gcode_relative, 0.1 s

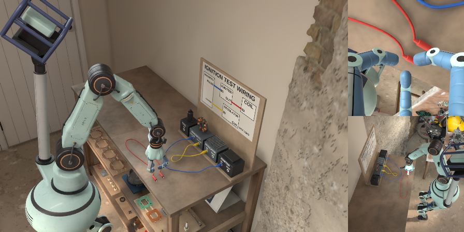R 325 -117 46, -6 0 -100, 0 -100 0, 26, tips 0 -21 133, 18 10 133, -18 10 132. Base. Camera -294 -1181 1258, 46 67 -59, 83 -56 1

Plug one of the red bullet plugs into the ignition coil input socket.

G91 G1 X3.9 Y-0.7 Z-0.6 A0.0 B0.0 C0.0 S25.4
